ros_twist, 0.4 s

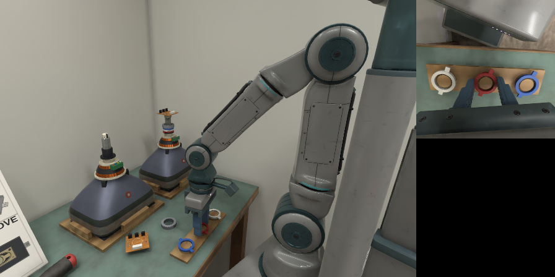R 276 127 787, 0 0 -100, -44 90 0, 41. Camera -140 489 1247, 69 -64 -33, -67 -74 2

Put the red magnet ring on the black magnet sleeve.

twist: {linear: {x: 0.001, y: 0.001, z: 0.059}, angular: {x: 0.00, y: 0.00, z: 0.00}}
gripper: {position: 0.034}
